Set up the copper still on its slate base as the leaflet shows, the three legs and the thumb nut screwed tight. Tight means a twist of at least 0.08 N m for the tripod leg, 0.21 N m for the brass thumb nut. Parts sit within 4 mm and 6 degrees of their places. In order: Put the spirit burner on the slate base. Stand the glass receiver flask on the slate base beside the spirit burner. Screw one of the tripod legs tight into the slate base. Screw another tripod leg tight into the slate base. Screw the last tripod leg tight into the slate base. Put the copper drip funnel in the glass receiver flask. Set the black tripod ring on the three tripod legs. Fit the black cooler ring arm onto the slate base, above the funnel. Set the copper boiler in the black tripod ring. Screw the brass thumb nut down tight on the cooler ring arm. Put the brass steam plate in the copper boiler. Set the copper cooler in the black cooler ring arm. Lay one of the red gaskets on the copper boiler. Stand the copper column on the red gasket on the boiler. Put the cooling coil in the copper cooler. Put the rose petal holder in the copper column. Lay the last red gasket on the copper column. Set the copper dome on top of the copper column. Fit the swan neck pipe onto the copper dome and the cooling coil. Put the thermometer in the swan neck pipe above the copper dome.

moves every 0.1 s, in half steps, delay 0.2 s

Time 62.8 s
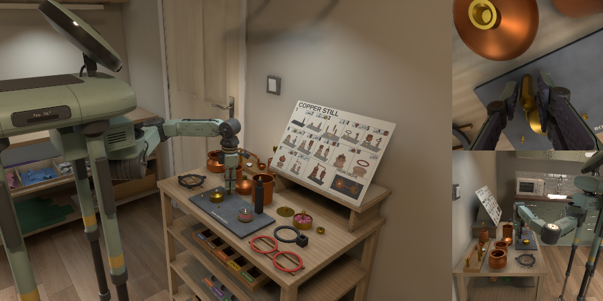C523 R506666553499600500551500414023e425619590

R499500498500380500500e498484501
R500498500500384500500
R500500500503384501500e497480499
R500500500501382502500
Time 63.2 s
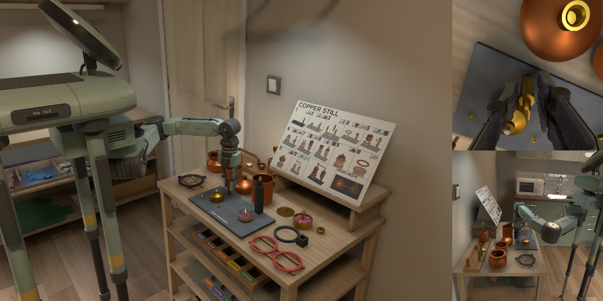C523 R505666553499600500596501472023e424616590

R500500500500382500500e497484499
R500496500502382499500
R500500500502382499500e497478499
R502502499500382500500
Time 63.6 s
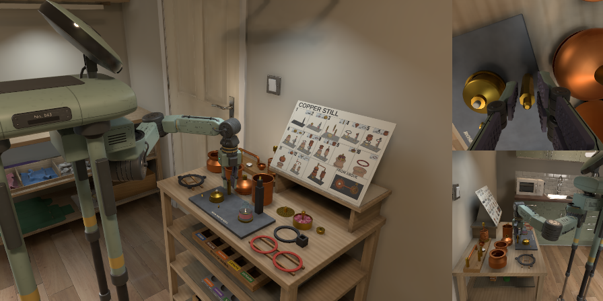C523 R505666553499600500584501555023e424613590

R500500500500382500500e499482498
R498500501500382500500
R500500500502382499500e497476497
R500502500500382500500
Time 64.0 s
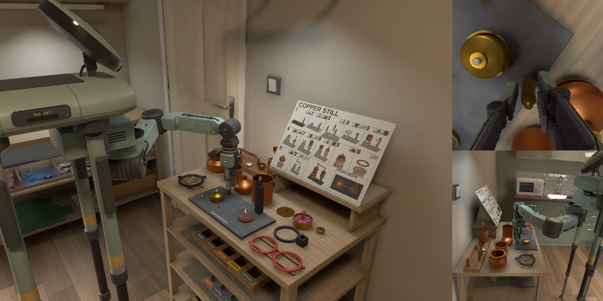C523 R505666553499600500503500600023e424609590

R500500500501382502500e497474497
R500498500500382500500
R500498500502384499500
R500500500500406500500e499480496
